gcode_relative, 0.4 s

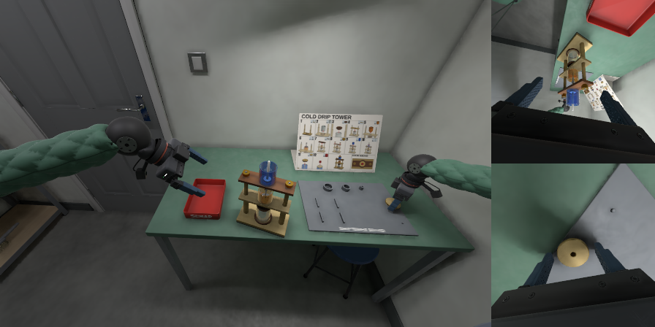R 592 -720 28, 0 0 -100, -64 77 0, 78. L 559 69 306, 10 -65 -75, 99 -3 16, 110. Base. Camera 145 -13 685, 77 -9 -64, -12 -99 0

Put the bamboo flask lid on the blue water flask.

T1 G91 G1 X0.1 Y0.4 Z-0.2 A0.0 B0.0 C0.0 S71.7
